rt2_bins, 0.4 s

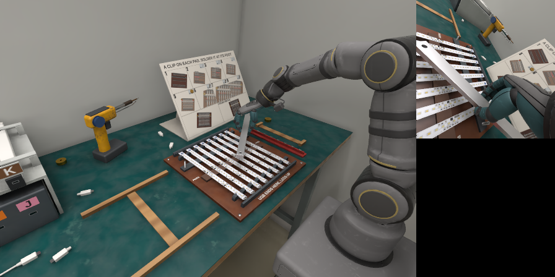R 485 -58 62, 0 0 -100, 84 55 0, 17, tips 13 23 104, 18 53 106, 4 53 105. Base. Camera 61 520 450, 62 -59 -52, -68 -74 2

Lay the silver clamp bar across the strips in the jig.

0 138 167 127 127 129 73 248 128 128 128 128 128 128 128 128 128 128 128 128
